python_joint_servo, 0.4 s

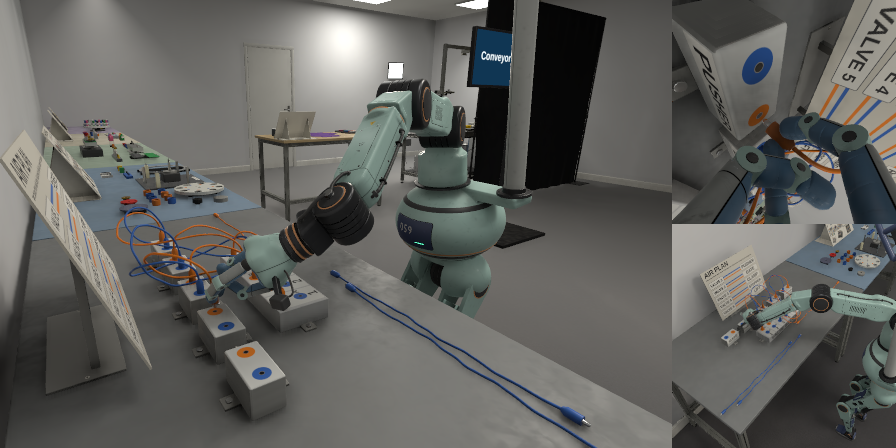R joints -30 68 49 -74 55 111, 737 230 83, 69 -47 -55, 44 -32 84, 18, tips 0 29 103, 11 -2 142, -10 -4 141. Torso joints 286. Base. Camera 904 837 390, -53 -80 -30, -83 55 1
arm.servo_j([-0.529, 1.187, 0.853, -1.296, 0.954, 1.929])
arm.gripper.move(0.018)
arm.move_thumb(0.000, 0.029, 0.103)
arm.move_index(0.011, -0.002, 0.142)
arm.move_middle(-0.010, -0.004, 0.141)
torso.move(0.286)
base.move(0.000, 0.000, 0.000)

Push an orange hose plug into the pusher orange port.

arm.servo_j([-0.528, 1.207, 0.841, -1.303, 0.949, 1.940])
arm.gripper.move(0.017)
arm.move_thumb(0.000, 0.029, 0.102)
arm.move_index(-0.009, -0.005, 0.130)
arm.move_middle(0.010, -0.005, 0.130)
